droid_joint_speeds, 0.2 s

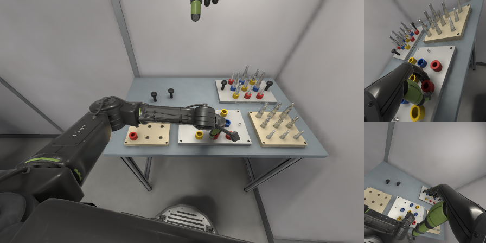R joints 140 7 -88 76 -79 97 -111, 424 42 495, 0 0 -100, 100 0 0, 96, tips 15 -12 123, 21 106 124, 4 106 125, -13 107 122, -28 104 102. L joints 70 16 -88 102 38 -71 62, 460 -69 44, 1 0 -100, -87 49 -1, 27, tips 15 -25 124, 24 -67 125, 6 -67 125, -10 -43 56, -22 -42 51. Torso joints 436. Base. Camera 98 14 550, 62 11 -77, 18 -98 0

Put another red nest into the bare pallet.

[0.00, 0.00, 0.00, 0.00, 0.00, 0.00, 0.00, 0.00, 0.000, 0.000, 0.000, 0.000, 0.000, 0.000, 0.000, 0.000, 0.000, 0.000, 0.000, 0.000, 0.000, 0.000, 0.000, 0.00, 0.00, 0.00, 0.00, 0.00, 0.00, 0.00, 0.87, -0.006, 0.037, 0.010, 0.001, -0.016, 0.003, 0.003, -0.012, 0.003, 0.000, 0.000, 0.000, 0.000, 0.000, 0.000, 0.000, 0.000, 0.000, 0.00]
